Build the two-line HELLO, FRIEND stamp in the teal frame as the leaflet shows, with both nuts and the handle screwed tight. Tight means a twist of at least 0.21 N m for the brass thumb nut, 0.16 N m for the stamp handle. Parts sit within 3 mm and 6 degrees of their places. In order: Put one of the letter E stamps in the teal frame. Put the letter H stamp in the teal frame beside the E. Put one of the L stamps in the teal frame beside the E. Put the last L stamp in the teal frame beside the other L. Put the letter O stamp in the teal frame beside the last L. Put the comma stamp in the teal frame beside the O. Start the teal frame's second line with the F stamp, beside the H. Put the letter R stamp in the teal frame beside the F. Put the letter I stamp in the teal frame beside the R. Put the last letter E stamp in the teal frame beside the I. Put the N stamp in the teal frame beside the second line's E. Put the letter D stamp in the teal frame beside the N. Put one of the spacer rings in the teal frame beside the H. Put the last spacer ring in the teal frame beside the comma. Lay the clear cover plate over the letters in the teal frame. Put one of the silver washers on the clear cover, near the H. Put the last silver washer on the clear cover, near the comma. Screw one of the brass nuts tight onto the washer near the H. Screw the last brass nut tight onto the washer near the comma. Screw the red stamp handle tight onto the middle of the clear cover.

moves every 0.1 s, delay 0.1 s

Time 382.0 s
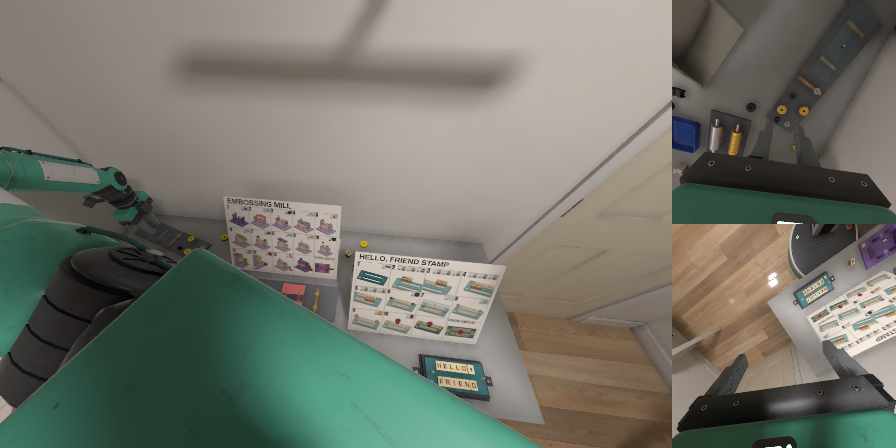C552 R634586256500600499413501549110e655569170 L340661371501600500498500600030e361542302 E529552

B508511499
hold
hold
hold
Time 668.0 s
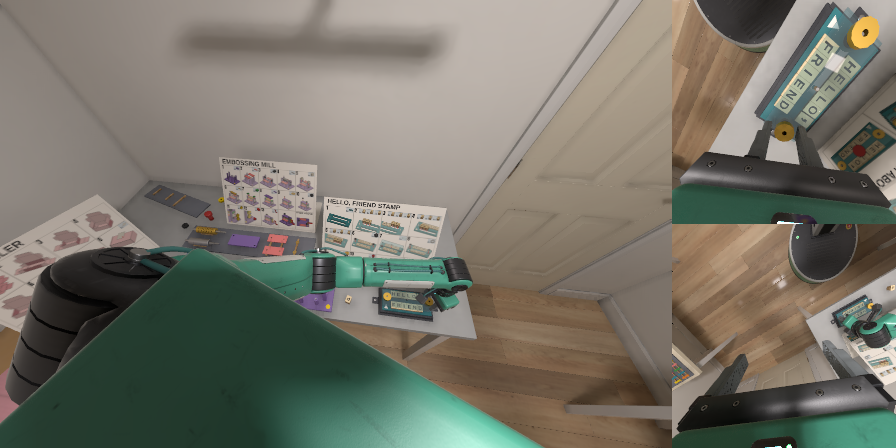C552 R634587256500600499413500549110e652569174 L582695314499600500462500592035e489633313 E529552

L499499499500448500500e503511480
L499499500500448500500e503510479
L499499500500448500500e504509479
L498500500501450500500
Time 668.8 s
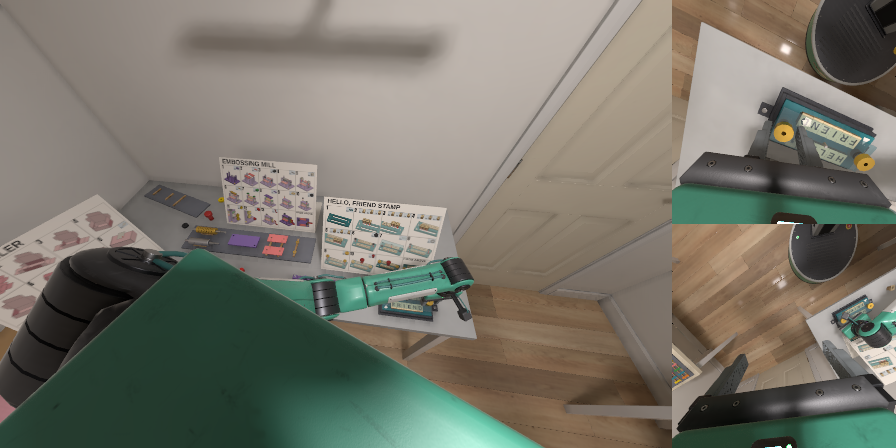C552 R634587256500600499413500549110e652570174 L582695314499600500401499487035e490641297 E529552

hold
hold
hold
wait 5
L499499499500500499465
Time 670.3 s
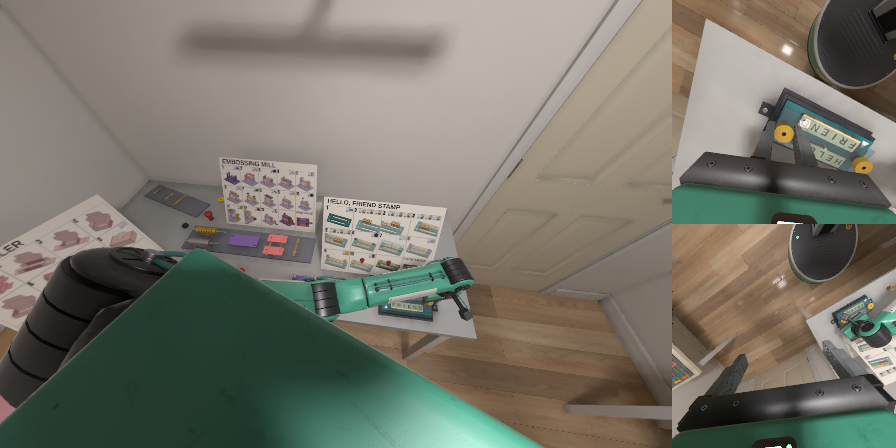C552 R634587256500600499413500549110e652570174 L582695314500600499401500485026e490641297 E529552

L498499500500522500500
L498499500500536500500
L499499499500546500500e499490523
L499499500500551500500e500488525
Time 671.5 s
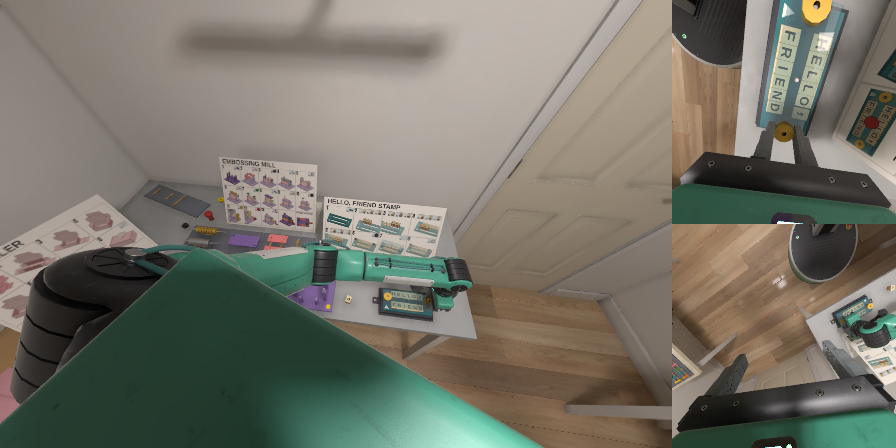C552 R634587256500600499413500549110e652569173 L582695314500600500520500598025e489629318 E529552

L498498499500552500500
L498498499500552500500
L498498499500551500500
L498498499500552500500
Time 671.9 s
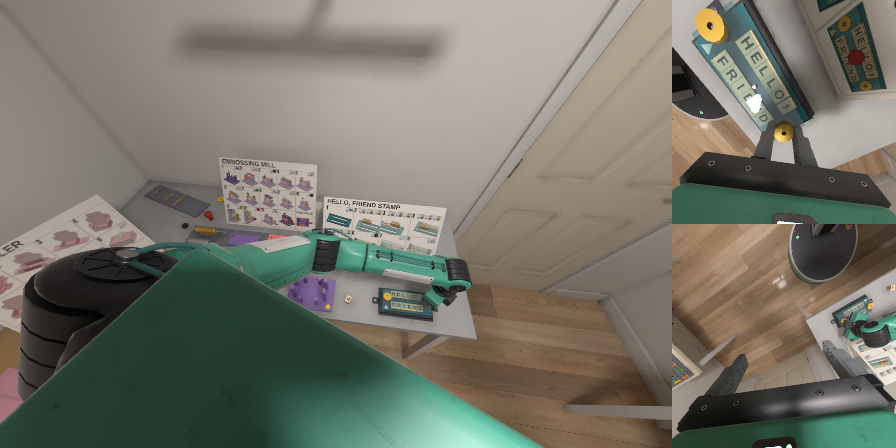C552 R634587256500600499413500549110e652569173 L582695314500600500582500557025e490624323 E529552

L499498499500552500500
L499498499500552500500
L498498499500552500500e507484510
L498498499500552500500e507484510
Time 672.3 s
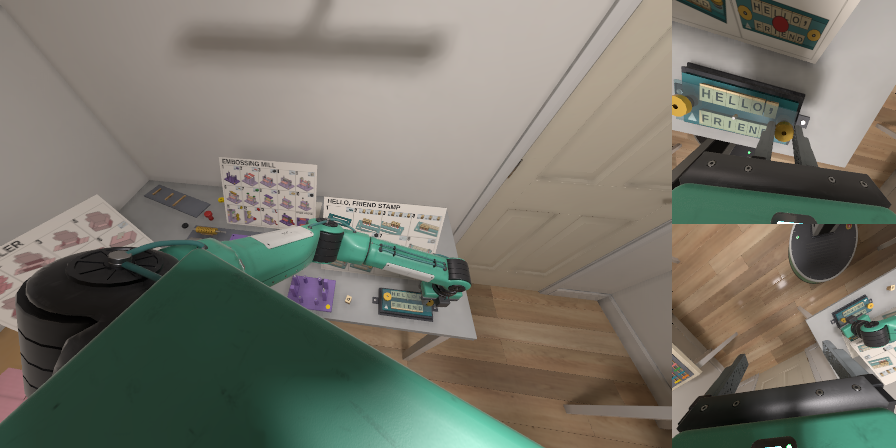C552 R634586256500600499413500549110e652569173 L582695314500600500599500485025e492619328 E529552

L498498500500551500500
L499498499500551500500
L499498499500550500500
L499498499500542500500
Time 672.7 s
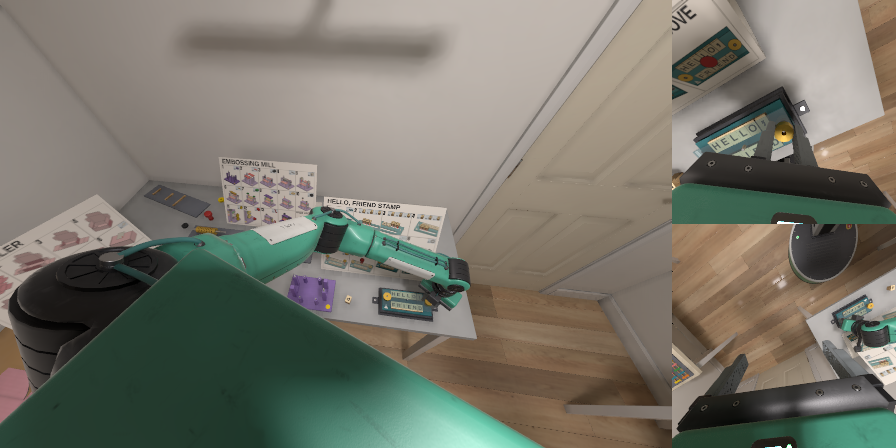C552 R634586256500600499413500549110e652569173 L581695314500600500562500421025e494613332 E529552

L499499499500530500500
L499499499500516500500
hold
hold
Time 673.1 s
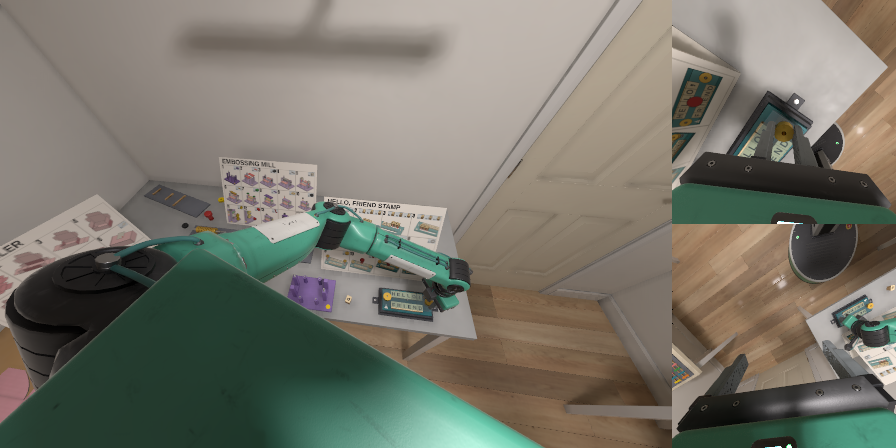C552 R634586256500600499413500549110e652569173 L582695314500600500529500404025e495610333 E529552

L499499500500500500514
L499499500500500500510
hold
hold
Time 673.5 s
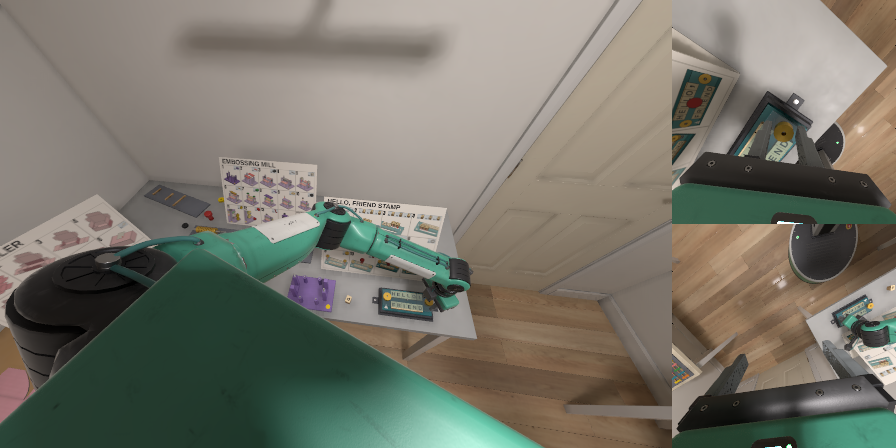C552 R634586256500600499413500549110e652569173 L582695314500600500528500404035e495610333 E529552

L498499500500498500500
L498499500500489500500
L498499500500478500500
L498499499500464500500
L499499500500454500500e498508495
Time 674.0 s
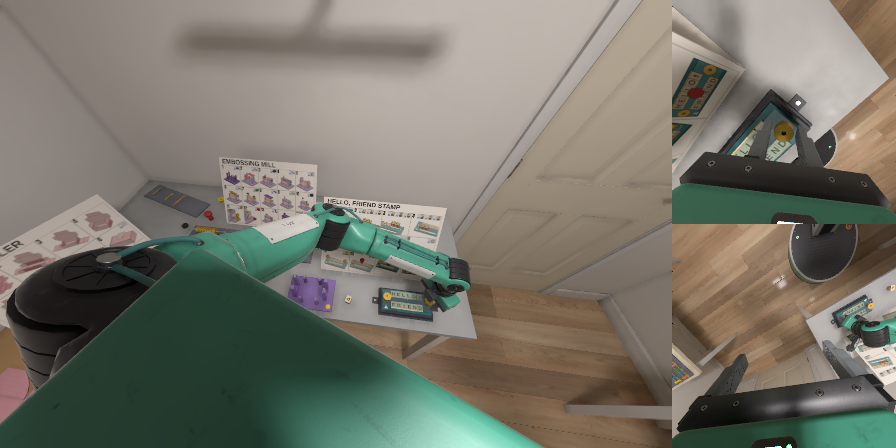C552 R634586256500600499413500549110e652569173 L581695314500600500544500410035e495611333 E529552

L499499499500449500500e498509494
L499499500501448500500e497511492
L499498500501448500500
L499498499500448500500
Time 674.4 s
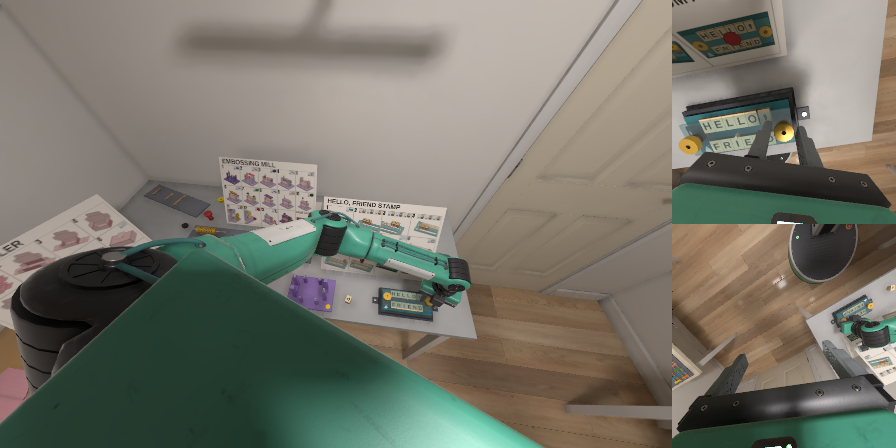C552 R634586256500600499413500549110e652569173 L582695314500600500592500461035e493615330 E529552

L499499499500448500500
L498500499501448500500
L498500500501448500500
L499499500500448500500
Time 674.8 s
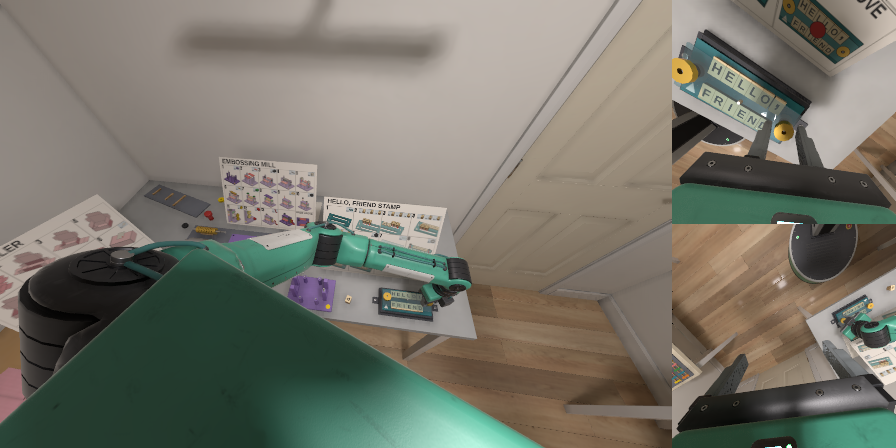C552 R634586256500600499413500549110e652569173 L582695314500600500590500544035e490623325 E529552

L499499500500448500500
L499499499501448500500e499511487
L499499499501448500500e500510487
L499499499500448500500
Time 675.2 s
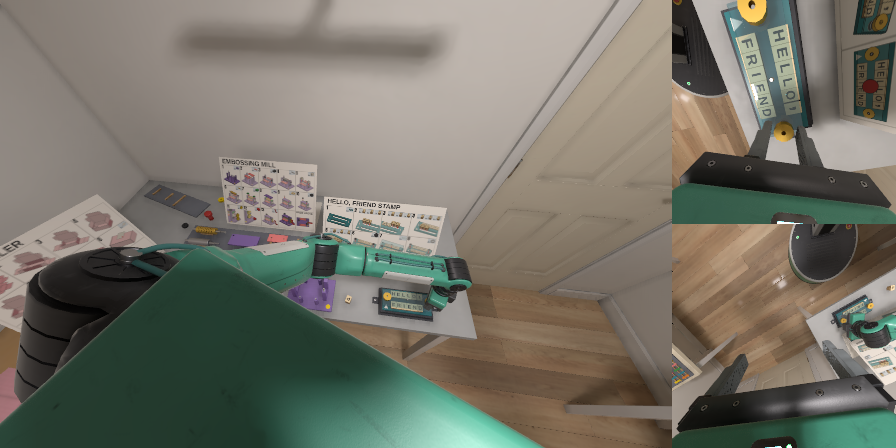C552 R634586256500600499413500549110e652569174 L582695314499600500543500591035e489627321 E529552

L498499499500448500500
L498499500501448500500
L499499500501448500500
L499499499500448500500
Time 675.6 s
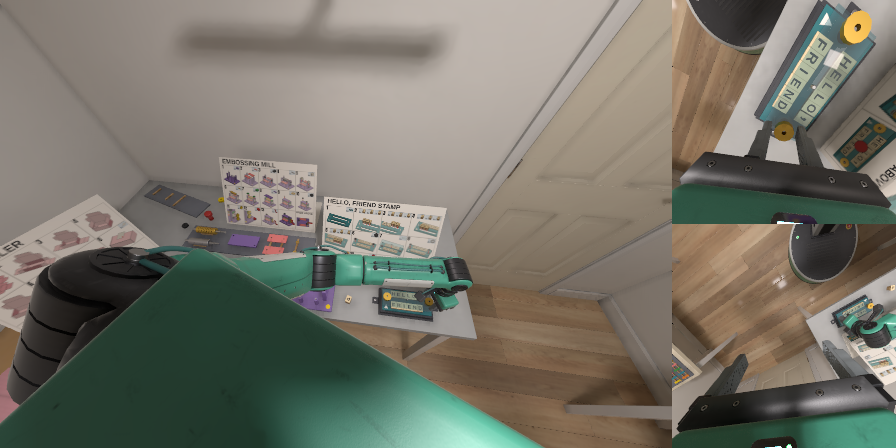C552 R634587256500600499413500549110e652569174 L582695314499600500468500595035e489633314 E529552

L498499499500448500500
L498499500501448500500e502509481
L499499500501448500500e503508481
L499499500501450499500e504507480
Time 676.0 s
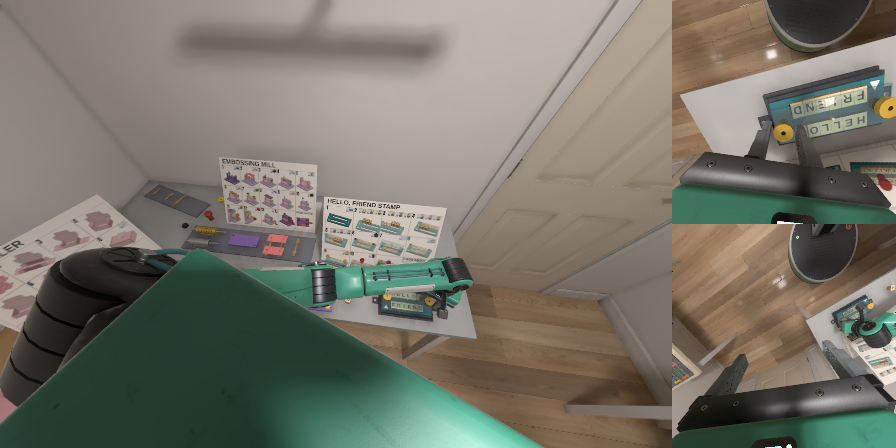C552 R634587256500600499413500549110e652569174 L582695314499600499411499546035e489638305 E529552

L499500499500459500500e505506482
L499499499500470500500e505503487
L499499500501484500500
hold
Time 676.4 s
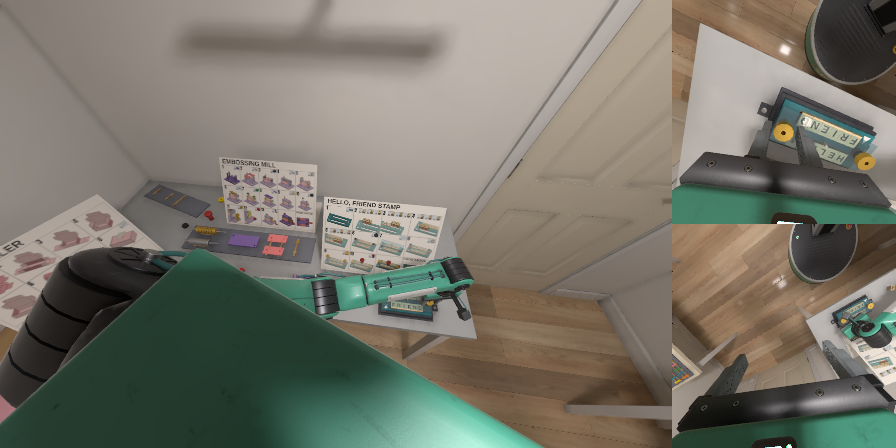C552 R634587256500600499413500549110e652569174 L582695315499600499401499487035e490640298 E529552

hold
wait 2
L499500499
L500500499500500500465
hold
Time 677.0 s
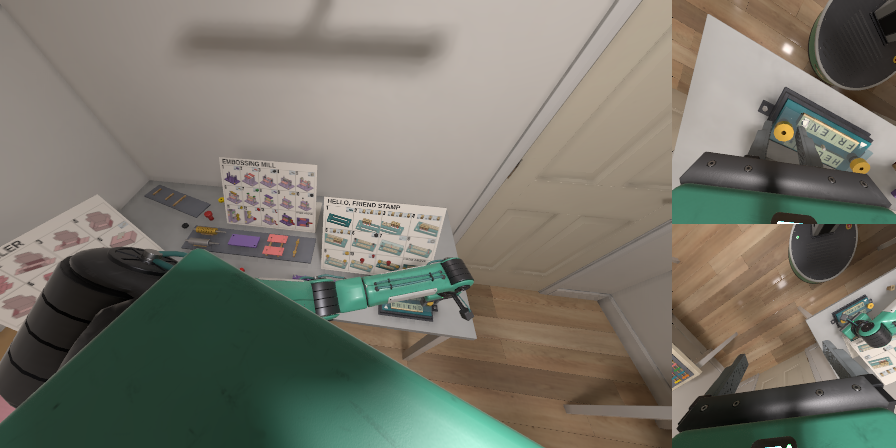C552 R634587256500600499413500549110e652570174 L582695315499600500402499482035e490641297 E529552

hold
hold
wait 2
L498500500500510499500
L498500500500523499500
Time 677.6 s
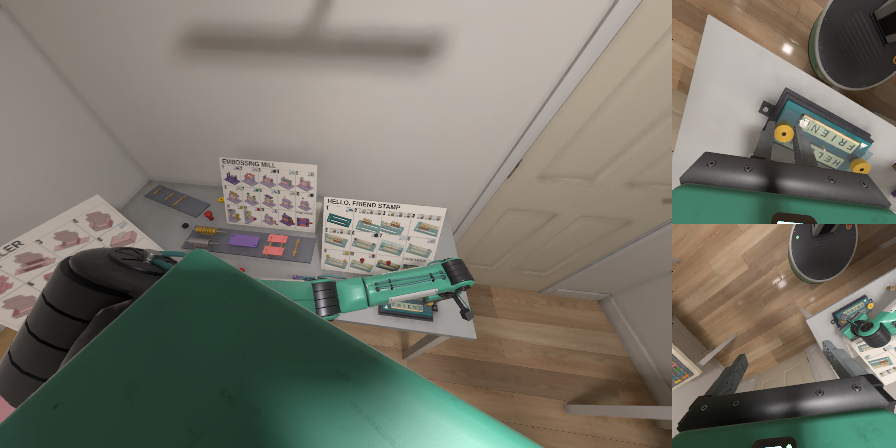C552 R634587256500600499413500549110e652570174 L582695314499600500402499482026e490640297 E529552

L498500500500536500500
L498500500500546500500
L498500500500551500500
L499500500500552500500
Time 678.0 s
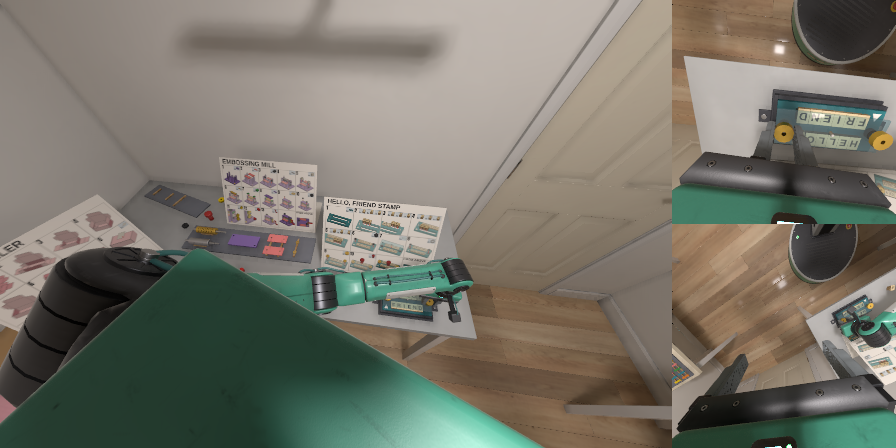C552 R634587256500600499413500549110e652570174 L582695314500600500405500530026e489639303 E529552

L499500499500552501500e502486523
L499499499500552500500
L499499499500551500500
L499499499500551500500
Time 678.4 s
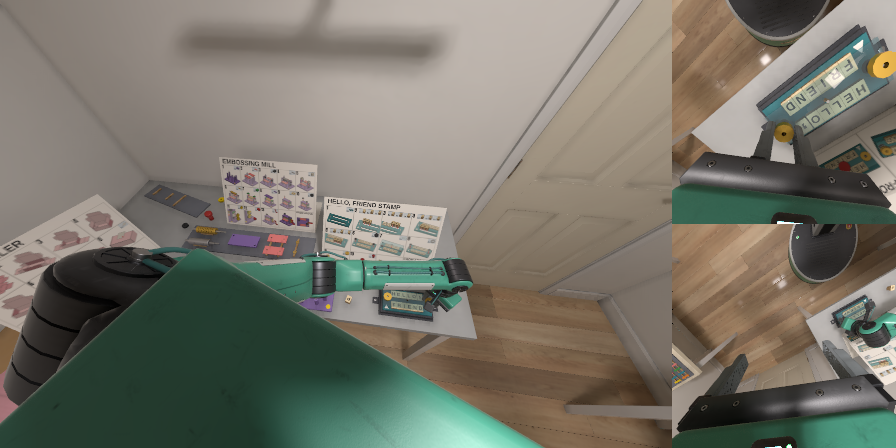C552 R634587256500600499413500549110e652569174 L582695314500600500452500588026e489634312 E529552

L499499499500552500500
L499499499500552500500
L499498499500552500500
L498498499500552500500
